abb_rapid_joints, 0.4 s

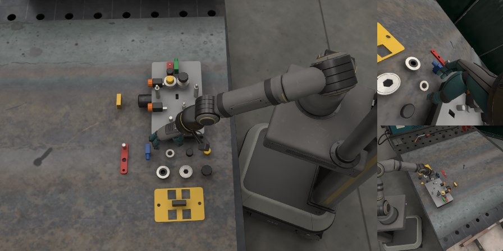R joints -89 33 -55 106 36 20 -5, 434 330 51, 0 0 -100, 92 39 0, 50, tips 12 8 104, 20 70 105, 5 70 105. Torso joints 505. Base. Camera 216 764 1215, 14 -40 -91, -93 -36 1
MoveAbsJ [-89.4,33.4,-54.7,106.3,36.2,20.3,-5.1], vmax, fine, tool0;
g_MoveTo 49.7;
Set_thumb [12.3,8.0,104.3];
Set_index [20.3,70.0,105.2];
Set_middle [5.1,70.5,105.2];
Set_torso [504.6];
Set_base [0.0,0.0,0.0];

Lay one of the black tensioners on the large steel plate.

MoveAbsJ [-78.6,26.2,-55.3,102.1,33.4,27.9,-14.3], vmax, fine, tool0;
g_MoveTo 53.2;
Set_thumb [12.4,6.7,104.3];
Set_index [20.3,72.1,105.1];
Set_middle [5.5,72.7,105.2];
Set_base [0.1,0.0,0.0];
